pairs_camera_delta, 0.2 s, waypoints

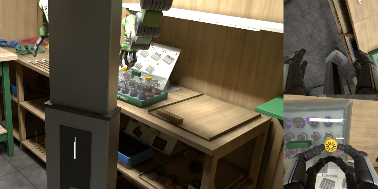R -83 -166 1882, -8 94 33, -76 -27 59, 29, tips 18 -21 146, 18 23 146, -18 4 145, -18 -5 145. L -510 -226 1755, -7 94 33, 93 -5 36, 126, tips 18 74 147, 18 -74 147, -18 -74 147, -18 74 147. Base. Camera 1473, 8 -94 -33

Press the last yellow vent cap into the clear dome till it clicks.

R: position x=-1 y=+2 z=+0 grip=-15 thumb thumb_x=+0 thumb_y=+26 thumb_z=-12 index index_x=+0 index_y=-38 index_z=-18 middle middle_x=+0 middle_y=-32 middle_z=-23 ring ring_x=+0 ring_y=+32 ring_z=-22 | L: position x=+0 y=+0 z=+0 rotation rx=+0.0 ry=+0.0 rz=+0.1 | base forward=+0 left=+0 turn_left=+0.0
